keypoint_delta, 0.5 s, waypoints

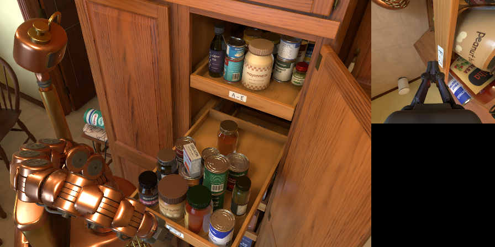R -56 881 483, 40 88 25, 50 -44 74, 0. Camera 2085, 0 66 75, 100 0 0

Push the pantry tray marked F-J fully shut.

R503514505494505489498503497
